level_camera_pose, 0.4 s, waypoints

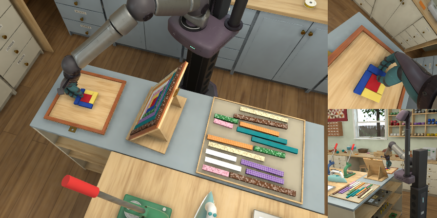R -399 985 576, 29 96 -7, -92 29 26, 18, tips 14 28 125, 24 61 125, 6 61 126, -11 43 56, -22 41 51. Base. Camera 1894, 1 89 45, 100 -1 0
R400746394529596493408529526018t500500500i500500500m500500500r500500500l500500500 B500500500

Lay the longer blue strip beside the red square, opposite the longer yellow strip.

R400746394529595493408530525026t500497500i500505500m500505500r500500501l501499501
